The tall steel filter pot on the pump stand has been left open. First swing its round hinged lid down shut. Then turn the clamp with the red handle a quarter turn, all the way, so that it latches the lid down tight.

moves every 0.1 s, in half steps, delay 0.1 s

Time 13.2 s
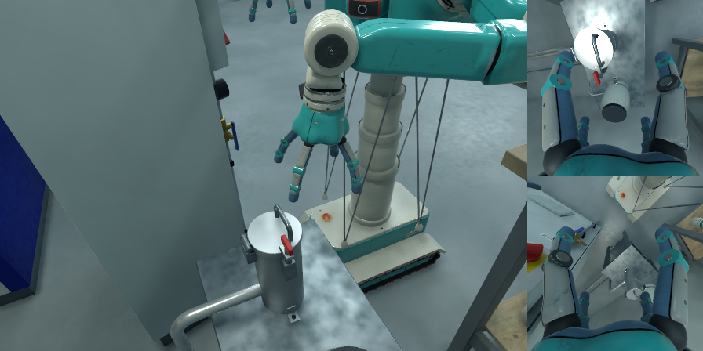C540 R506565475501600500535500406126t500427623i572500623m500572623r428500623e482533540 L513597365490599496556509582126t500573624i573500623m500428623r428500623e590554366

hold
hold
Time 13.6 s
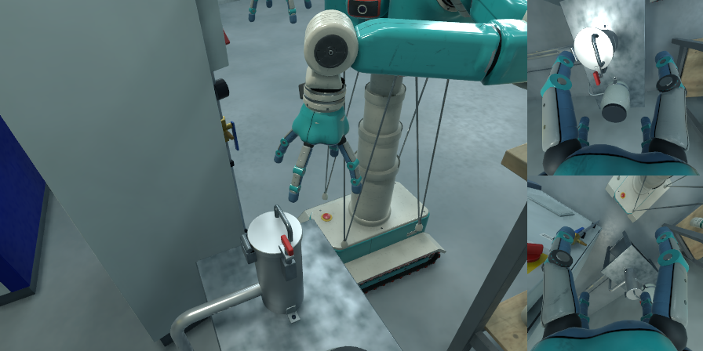C540 R505565475501600500535500406126t500427623i572500623m500572623r428500623e482533540 L513597365490599496556509582126t500573624i573500623m500428623r428500623e590554366

hold
hold
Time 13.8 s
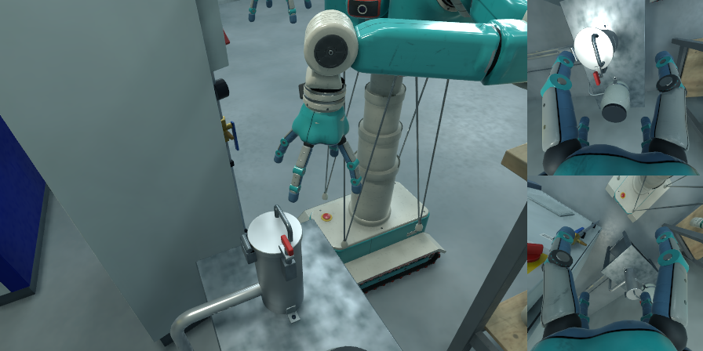C540 R505565475501600500535500406126t500427623i572500623m500572623r428500623e482533540 L513597365490599496556509582126t500573624i573500623m500428623r428500623e590554366

hold
hold
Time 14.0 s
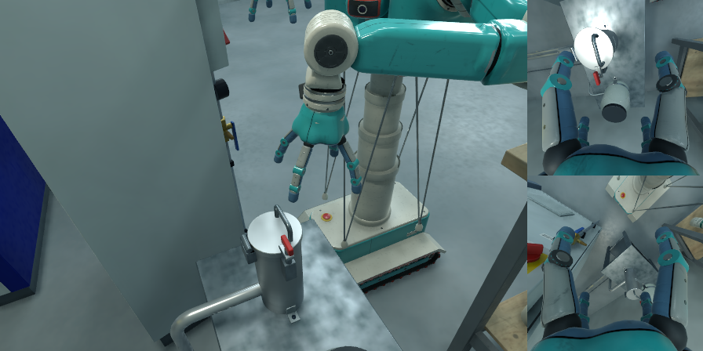C540 R505565475501600500535500406126t500427623i572500623m500572623r428500623e482533540 L513597365490599496556509582126t500573624i573500623m500428623r428500623e590554366

hold
hold
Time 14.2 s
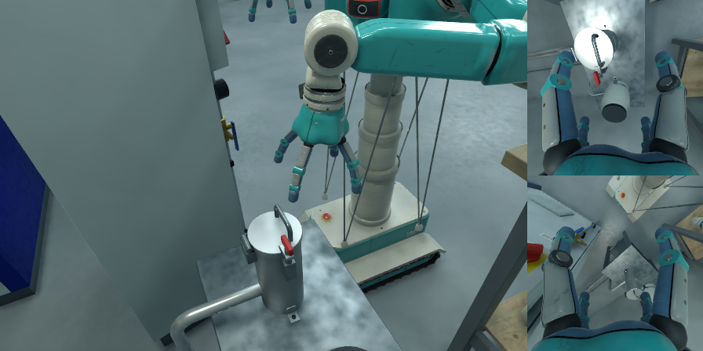C540 R505565475501600500535500406126t500427623i572500623m500572623r428500623e482533540 L513597365490599496556509582126t500573624i573500623m500428623r428500623e590554366

done
